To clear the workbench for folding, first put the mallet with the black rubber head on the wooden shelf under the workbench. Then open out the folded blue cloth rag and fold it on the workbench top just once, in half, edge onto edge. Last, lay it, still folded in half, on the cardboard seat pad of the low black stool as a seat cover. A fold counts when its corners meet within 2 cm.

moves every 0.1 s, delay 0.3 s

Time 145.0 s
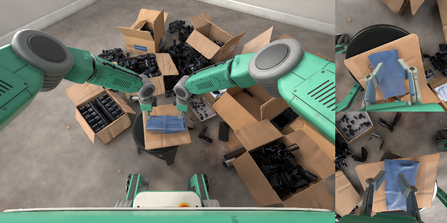C558 R519669355502600499485499401029e563554314 L474668353499600500499500600033e430551314 E500557

L500498500500500500507
hold
R500499499500501500504
hold
R500499499500500500500
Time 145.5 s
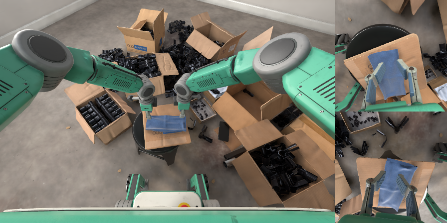C558 R519667355502600499500499400028e564552314 L474668353499600500499500600030e430551314 E500557

hold
R500498499500500500497
hold
hold
hold
R507479496500500500508 L494479493500500500508
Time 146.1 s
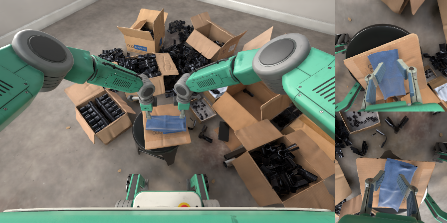C558 R519667355502600499499499400032e564553314 L474668353499600500499500600030e430551314 E500557

R515460492500500500516 L489460487500500500516
R519446491e530450508 L485447485e474449505
R518449489500500500524 L485449484500500500508
R519449490 L484449485
R519449490499500500525 L485449485499500501508e478458496
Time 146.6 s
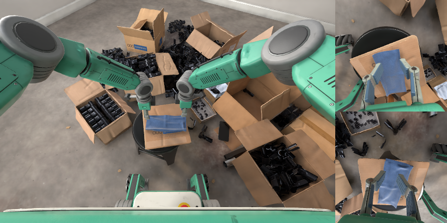C558 R522657353502600499499500400029e571539317 L472658350499600501499499600046e424537316 E500557

R519449489 L485449484e476461493
R519450489499500500508 L485449484499500500508
R519449489e528464489 L485449484
R517453490e527469488 L486453486
R511469493 L491469490
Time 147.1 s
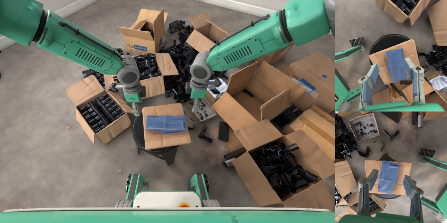C558 R532632348502600499499499400065e584515315 L464633342499600501499499600066e412513313 E500557

R504487496
hold
R500499500
hold
hold
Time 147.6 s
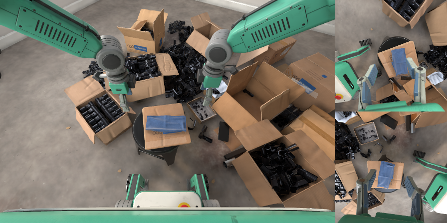C558 R538617345502600499499499400069e592506312 L459618338499600500499500600069e406503309 E500557

hold
hold
hold
hold
hold
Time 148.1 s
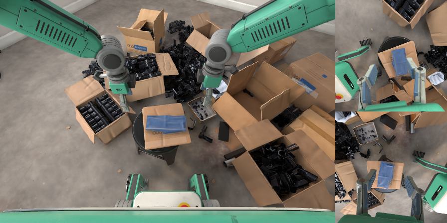C558 R538617345502600499499499400069e592506312 L459618338499600500499500600069e406503309 E500557

hold
hold
hold
hold
hold
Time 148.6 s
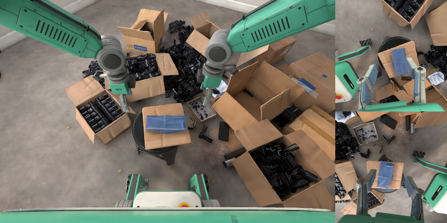C558 R538617345502600499499499400069e592506312 L459618338499600500499500600069e406503309 E500557

done
